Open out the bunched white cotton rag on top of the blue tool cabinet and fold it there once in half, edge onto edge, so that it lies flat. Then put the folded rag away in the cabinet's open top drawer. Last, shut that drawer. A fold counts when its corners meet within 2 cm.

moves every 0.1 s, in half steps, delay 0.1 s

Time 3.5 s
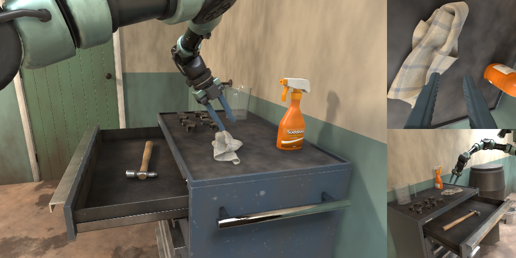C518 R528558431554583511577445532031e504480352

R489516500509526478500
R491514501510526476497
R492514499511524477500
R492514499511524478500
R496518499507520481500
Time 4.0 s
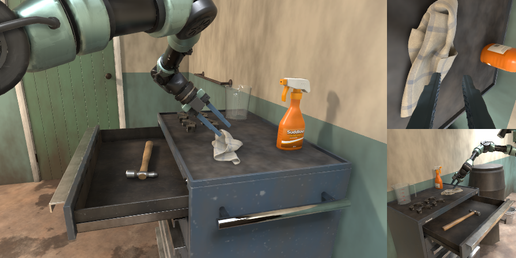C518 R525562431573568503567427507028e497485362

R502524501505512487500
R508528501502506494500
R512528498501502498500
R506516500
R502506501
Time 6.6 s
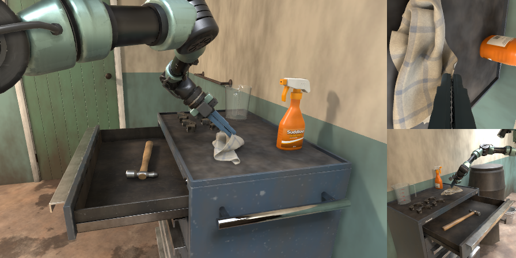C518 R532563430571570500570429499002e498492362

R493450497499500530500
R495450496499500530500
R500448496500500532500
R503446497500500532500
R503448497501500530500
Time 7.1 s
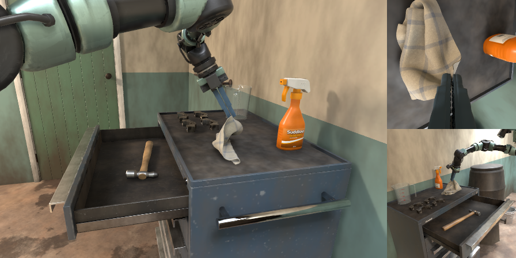C518 R530548429548588500588452499002e503483355

R503448497499500530500
R504446495498500532500
R503452497499500530500
R503472499500500517500
R500492500
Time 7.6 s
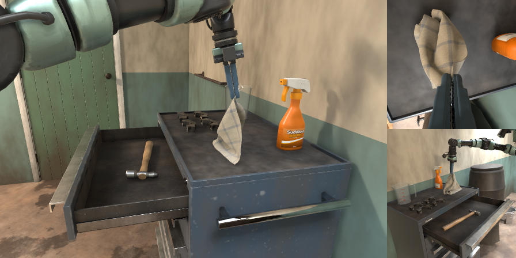C518 R531534428521598500598479499002e502481355

hold
hold
R502496501502498501500
R505478504504486501500
R507458509506472502500
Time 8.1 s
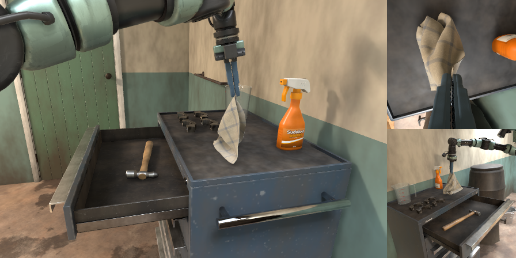C518 R531533428520598501598480501002e502480355

R506450511507466503500
R506450511509466504500
R508450512509466504500
R507452514508466501500
R509452516508466497500
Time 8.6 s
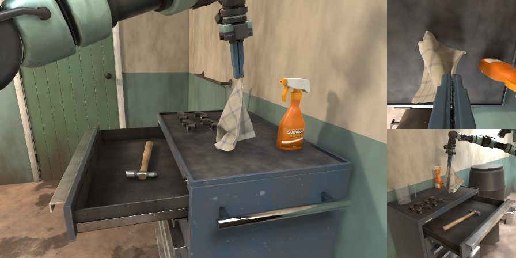C518 R534520432515598514593481531002e502476353

R510456519507468492500
R513460522508470486500
R516464526509472482500
R515464527510472480500
R515464527510472480500
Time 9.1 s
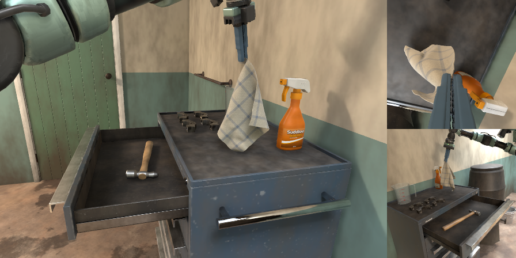C518 R537508437520594527577468554002e499472353

R517466528510472480500
R516468526509474482500
R509480514506484490500
R505492504504494495500
hold
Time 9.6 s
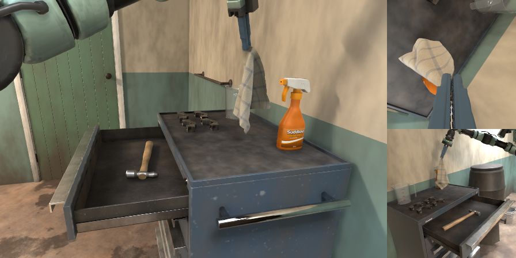C518 R540501443527588539559453566002e499470352

hold
hold
hold
hold
hold
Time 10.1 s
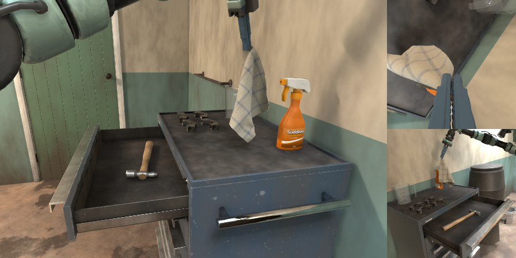C518 R540500443527588539559453566002e500470352

hold
hold
hold
hold
hold
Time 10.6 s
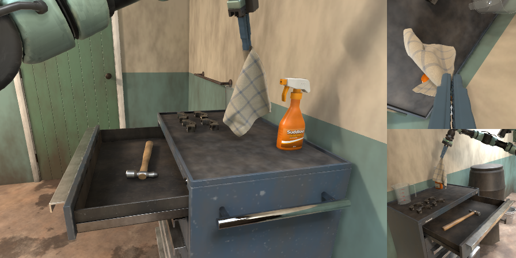C518 R540500443527588539559453566002e500470352

hold
hold
hold
hold
hold
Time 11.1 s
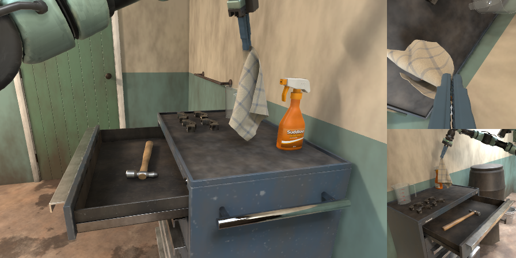C518 R540500443527588539559453566002e500470352

hold
hold
hold
hold
hold
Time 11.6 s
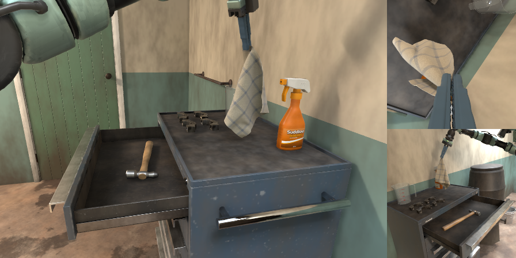C518 R540500443527588539559453566002e500470352

hold
hold
hold
hold
hold
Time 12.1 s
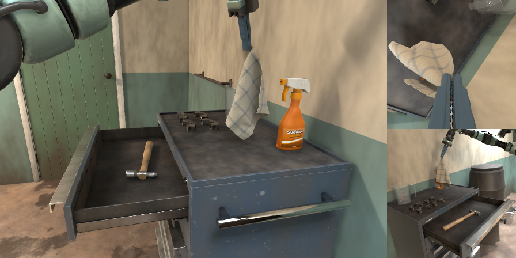C518 R540500443527588539559453566002e500470352

hold
hold
hold
hold
hold
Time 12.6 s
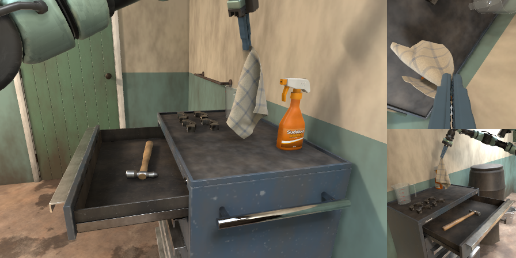C518 R540500443527588539559453566002e500470352

hold
hold
hold
hold
hold
